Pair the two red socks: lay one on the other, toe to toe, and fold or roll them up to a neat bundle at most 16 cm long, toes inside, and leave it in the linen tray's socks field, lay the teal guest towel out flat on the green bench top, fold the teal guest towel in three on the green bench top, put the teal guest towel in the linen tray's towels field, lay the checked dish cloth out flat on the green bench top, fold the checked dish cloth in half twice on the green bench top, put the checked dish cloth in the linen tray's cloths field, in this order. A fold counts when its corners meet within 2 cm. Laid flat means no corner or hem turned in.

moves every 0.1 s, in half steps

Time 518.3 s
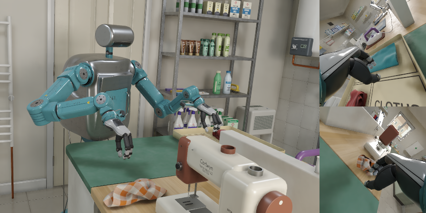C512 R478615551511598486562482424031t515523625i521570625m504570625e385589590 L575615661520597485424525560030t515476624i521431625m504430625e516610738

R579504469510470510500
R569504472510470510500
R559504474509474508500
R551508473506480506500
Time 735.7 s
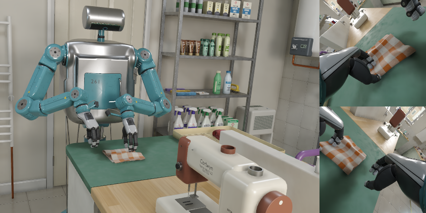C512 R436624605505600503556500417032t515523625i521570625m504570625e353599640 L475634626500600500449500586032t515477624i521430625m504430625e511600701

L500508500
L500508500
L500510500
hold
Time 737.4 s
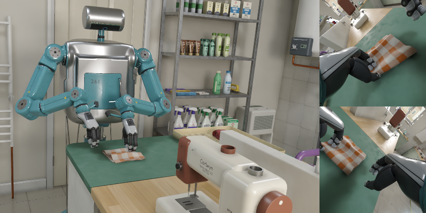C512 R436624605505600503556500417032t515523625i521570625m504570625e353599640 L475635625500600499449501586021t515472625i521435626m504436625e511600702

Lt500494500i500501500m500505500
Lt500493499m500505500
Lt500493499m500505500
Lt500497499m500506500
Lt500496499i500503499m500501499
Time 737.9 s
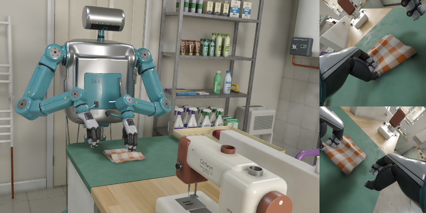C512 R436624605505600503556500417032t515523625i521570625m504570625e353599640 L475634625500600499449501586017t516470625i521435626m504441626e511600702

Lt500489497i500508498m500503498
Lt501483495i500511497m501504497
Lt501481494i500511497m501506498
hold
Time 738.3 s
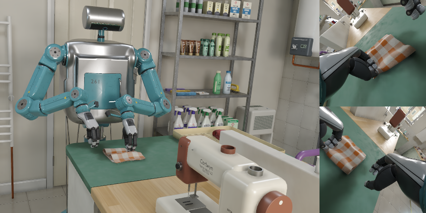C512 R436624605505600503556500417032t515523625i521570625m504570625e353599640 L475635626500600500449500586000t516459622i521445623m505444624e511600702

hold
L500508500
hold
Li499504499m500503499
Lt500491497
hold
Lm500504499
Lt501490497
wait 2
Lt501490496i500505498
L502508501500500500500
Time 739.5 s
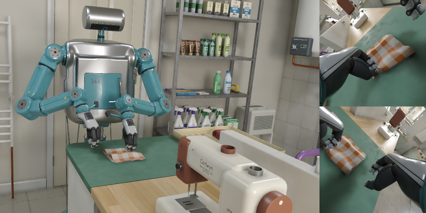C512 R436624605505600503556500417032t515523625i521570625m504570625e353599640 L475635626500600500449500586000t516459623i520445624m504445624e511600702

L502502501497500496500
L501496503494498495500
L501494503492498494500
L500492504487500494500m500503499
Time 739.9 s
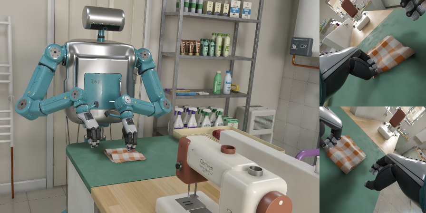C512 R436624605505600504556500417032t515523625i521570625m504570625e353599640 L475634626503600494449507586000t516458622i521445624m504446624e511600703

L500492504482502491500m500503499
L500492504477502491500
L498492504476502491500
L498494504476502491500t501491497i500506498
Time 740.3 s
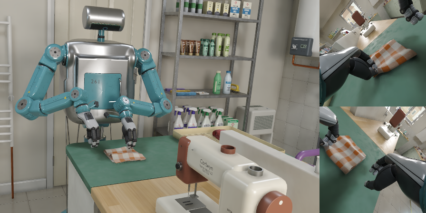C512 R436624605505600503556500417032t515523625i521570625m504570625e353599640 L475632626510597478451524584000t516457622i521444624m504448624e512601707

L498496504476502491500
L500498504475502492500
L497498505475502492500t501491497e506502520
L497498505474502490500m500502500
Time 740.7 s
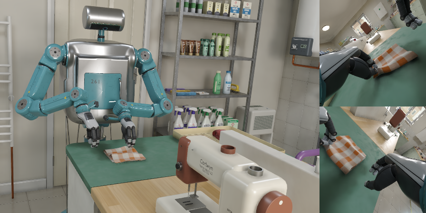C512 R436624605505600503556500417032t515523625i521570625m504570625e353599640 L475631626515590460454542578000t516455622i521443624m504448623e513602712

L498500504474500490500i499508498
L498502504479500492500i499508497
L499500502488502497500t501492497m500502499
Li500507498
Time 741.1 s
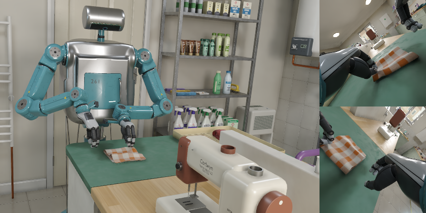C512 R436624605505600504556500417032t515523625i521570625m504570625e353599641 L475631627518584449457554572000t515453621i521446624m504449624e513603715

Lt500508503i501496502m500498502
Lt500504503i500501502m500502502
Li500503501
Lt500498501i500506500m500505500
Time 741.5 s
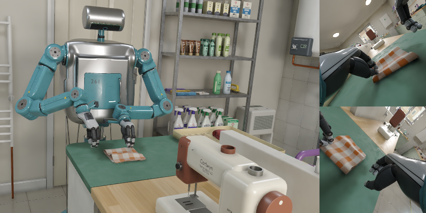C512 R436624605505600503556500417032t515523625i521570625m504570625e353599641 L475631627518584449457554573000t515458624i521446626m504450626e513603715

Lt500496500i500507498
Lt500495500i500507498
Lt500496499i499505499m500502499
Lt501490496i499508497m500504498
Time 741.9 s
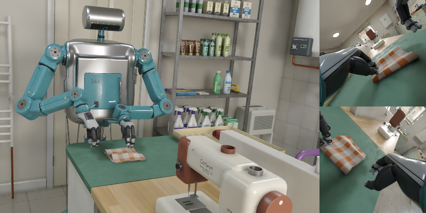C512 R436624605505600503556500417032t515523625i521570625m504570625e353599641 L475631627518584449457554573000t515458626i521448626m504452626e513603715

Lt501482493i498514494m501507496
Lt502480493i498514494
hold
hold
Li498510496
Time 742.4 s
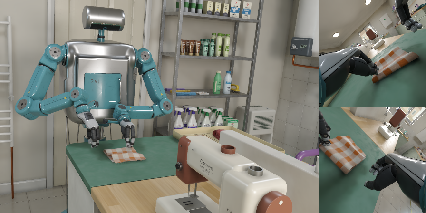C512 R436624605505600503556500417032t515523625i521570625m504570625e353599641 L475631627518584449457554573000t514458625i523453625m505453625e513603715

hold
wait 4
Lt500500499i497497501m499497500
hold
hold
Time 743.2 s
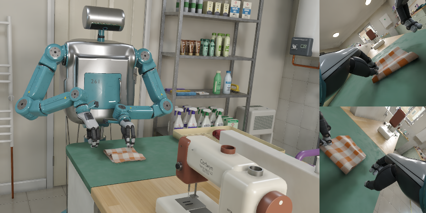C512 R436624605505600503556500417032t515523625i521570625m504570625e353599641 L475631627518584449457554573000t514458625i522449626m504450625e513603715

Lt502480493i498514494m500508497
hold
Lm501508497
Li495510496
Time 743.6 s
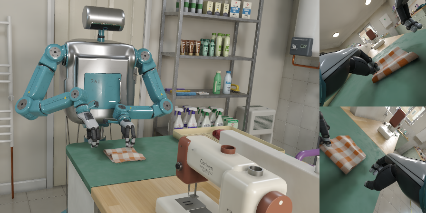C512 R436624605505600503556500417032t515523625i521570625m504570625e353599641 L475631627518584449457554573000t514452624i525454624m503452626e513603715

hold
Lt501505501i496496501m500497500
hold
hold
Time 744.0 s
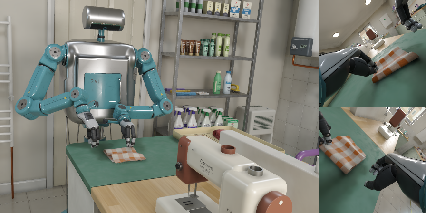C512 R436624605505600503556500417032t515523625i521570625m504570625e353599641 L475631627518584449457554573000t513453623i521450625m504450626e513603715

Lt503499500i499503499m501501499
Lt503495498i499506498m501503498
hold
Lt503497499i499505498
Lt503496499i499505498
hold
Lt503495498i499506498
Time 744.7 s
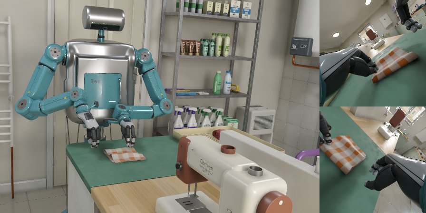C512 R436624605505600503556500417032t515523625i521570625m504570625e353599641 L475631627518584449457554573000t513452623i521450625m504449626e513603715

Li499505498
Lt503497499
Lt503497499i499504498
Lt503499500i500501499m500502499
Lt503499500
Lt503499500
Lt503500500i500499500m500501499
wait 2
Lt503498500i499501500m501502499
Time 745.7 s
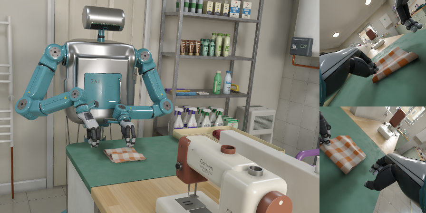C512 R436624605505600503556500417032t515523625i521570625m504570625e353599641 L475631627518584449457554573000t512454623i521452625m504449625e513603715

Li499501499
hold
Lt503495498i499505498m500503498
Lt503493497i499507497m500504498
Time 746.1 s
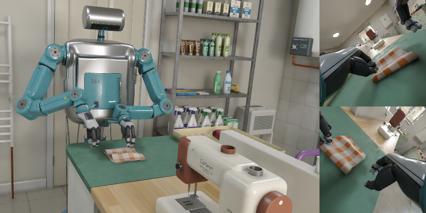C512 R436624605505600503556500417032t515523625i521570625m504570625e353599641 L475631627518584449457554573000t513452623i521450625m504449626e513603715

Lt503493497i499508497m500505498
hold
hold
Lt504494498i499506498m501504498
Lt504495498i499505498
Lt503495499m501503498
Lt503496499i499505498
Lt503494498
Lt503495498
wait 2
Lt503495498i499506497
Lt503494498m501504498
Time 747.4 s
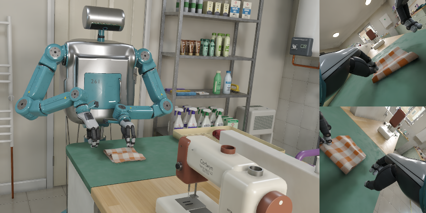C512 R436624605505600503556500417032t515523625i521570625m504570625e353599641 L475631627518584449457554573000t513452623i521450625m504449626e513603715

Li499507497
Lt504491497i499508497m500505497
hold
Lt503493497i498507497
Lt503495498i498505498m501504498
Lt503496498
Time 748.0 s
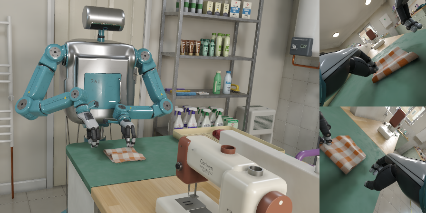C512 R436624605505600503556500417032t515523625i521570625m504570625e353599641 L475631627518584449457554573000t512452623i521450625m503449625e513603715

Lt504494498i499506497
R494496499498494499500 L501492489506500501500t504498500i500503499m501500499
R485490499496486500500 L500482478516500503500t503512502i500490501m500490500
R479488499494480499500 L498478468523500507500t503525502i501479501m500484500
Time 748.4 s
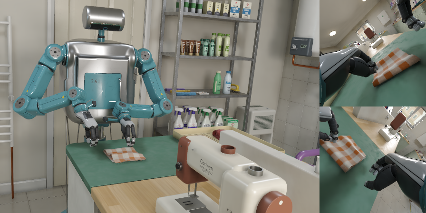C512 R434623605505600502562498421032t515523625i521570625m504570625e350598640 L475628624517588455456547576000t513454623i521447626m504444625e513603713

R479488499493478497500 L499478464525500508500m500481500
R480488499493480497500 L500480462524502505500t501520501i500484500m500486500
R481486498494480499500 L500484462524502505500t500510500m500492500
R481484498494478499500 L499488464523502507500
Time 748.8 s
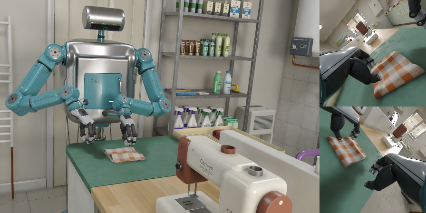C512 R430620604506600497573494432032t515523625i521570625m504570625e342594639 L475625616513595472455530584037t515479625i521427626m504427625e510600702

R479482497494478499500 L501490465523502507500
R478484496495478497500 L503494461521502508500e492478452
R478484496495478496500 L506498456518502509500
R478484494498478495500 L506502456516502508500
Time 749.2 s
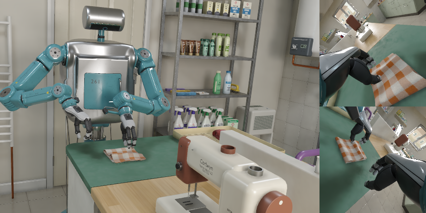C512 R425616604509599494583489446032t515523625i521570625m504570625e334588638 L475624608507599487455514588038t515480625i521427626m504427626e508596692

R479482492500478496500 L503504457516502508500
R481484493499476497500 L504508464515504510500
R482486496497476496500 L504510473515504510500
R481488498498480495500 L504512487511502505500
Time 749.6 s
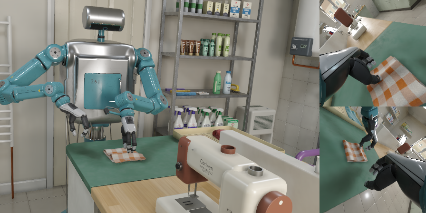C512 R422613602513599494591486461032t515523625i521570625m504570625e327581637 L475626602501600499457501590038t515480625i521427626m504427626e505592685

R481490498500484496500 L504512497
R486492498499484497500 L502516501
R488492497499484497500 L504522502
R488494497499484497500 L501526503
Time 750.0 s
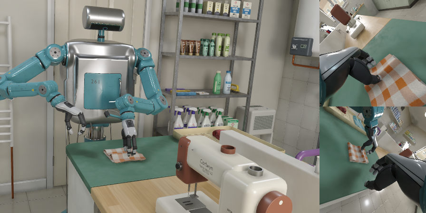C512 R418611602516599495595484473032t515523625i521570625m504570625e322576637 L476630602501600500457500590038t515480625i521427626m504427626e505592686

R488494497499484497500 L499526502
R492496498501490498500 L499518502
hold
hold
hold
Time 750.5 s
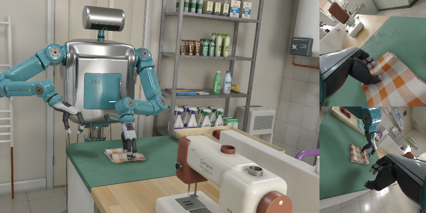C512 R417610602517599497596483478032t515523625i521570625m504570625e320573636 L476633602501600500457500590038t515480625i521427626m504427626e504594687

hold
L500504500
L500506500
L500508500
L500508500
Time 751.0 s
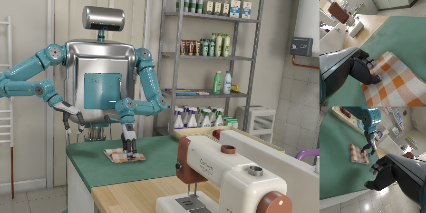C512 R417611602517599497596483478032t515523625i521570625m504570625e320573636 L476634602501600500457500590038t515480625i521427626m504427625e504594687

L500508500
Lm500499500
Li500499500
L499508502502500501500i500498499m501498500
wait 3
Lt501498500i500498501
Lt500494500i500503501m500504501
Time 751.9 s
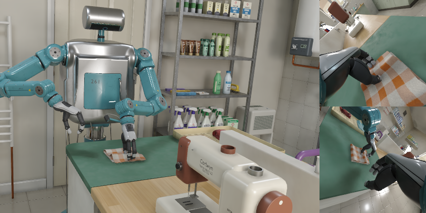C512 R417611602517599497596483478032t515523625i521570625m504570625e320573636 L476635602501600500457500590039t515480625i521426625m505426625e504594687

hold
Li500504500
Lt500495500i500506500m500505500
Lt500495500m500505500
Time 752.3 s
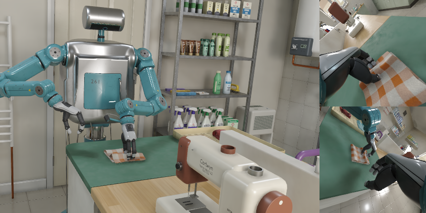C512 R417611602517599497596483478032t515523625i521570625m504570625e320573636 L476634602501600499457501590031t515475625i521430625m505430625e504594687

Lt500495500i500505500m500505500
Lt500494500i500506500m500505500
Lt500494500i500506500m500505500
Lt500494500i500507500m500505500
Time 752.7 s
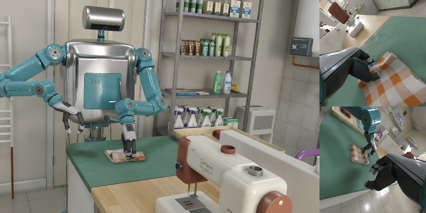C512 R417611602517599497596483478032t515523625i521570625m504570625e320573636 L476634602501600499457501590021t515470625i521434626m505435626e504594687

Lt500494499i500508499m500506499
Lt500493499i500508499m500506499
L501508503t500493499i500508499m500505500
Li500503499m500505500
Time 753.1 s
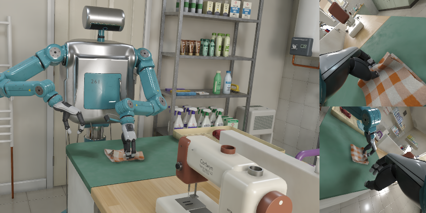C512 R417611602517599497596483478032t515523625i521570625m504570625e320573636 L476634602500600499457501590010t514465625i521441626m504440625e504594687

Lt501495500i500501499m500505500
L498508504t501494500m500506500
Lt501494498i499505499m500502499
Lt502487496i499511498m500505498
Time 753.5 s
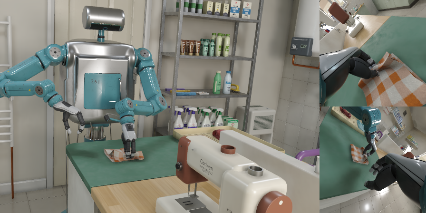C512 R417610602517599497596483478032t515523625i521570625m504570625e320573636 L476634602501600499457501590007t515464625i521442625m504442626e504594687

Lt502481493i499514496m500507497
Li499513496m500507497
hold
L501508503
hold
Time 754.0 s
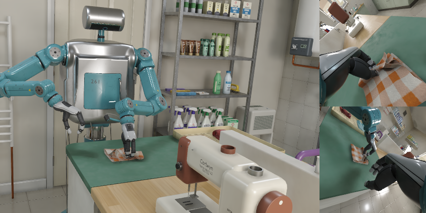C512 R417610602517599497596483478032t515523625i521570625m504570625e320573636 L476634602500600500457500590003t514463625i521446625m504444625e504594687

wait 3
L501498503
L501488503
L499482502
L498478504m500504499
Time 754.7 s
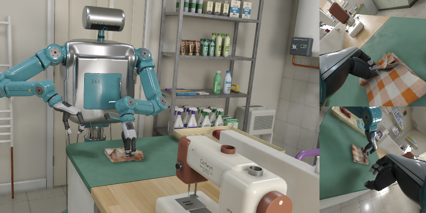C512 R417611602517599497596483478032t515523625i521570625m504570625e320573636 L476632603500600500457500590001t515462625i520447625m504446624e504594687

L497476505
L498476504
L498476504t502482493i500510496
R500500500 L496478503502500501500
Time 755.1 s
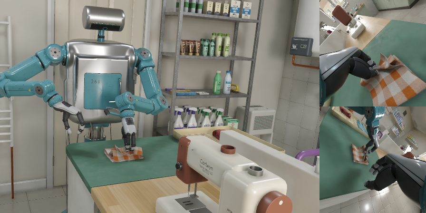C512 R417610602517599497596483478032t515523625i521570625m504570625e320573636 L475628604500600500457500590000t514462625i520447625m504446624e505593686

L497486501
hold
L500500500
hold
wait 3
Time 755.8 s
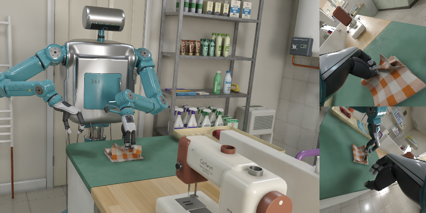C512 R417610602517599497596483478032t515523625i521570625m504570625e320573636 L475625604500600501457499590000t515462625i522447625m504446624e505592686

L497484507496500498500
L492466516495500497500
L490462520493500497500
L489466519493500497500
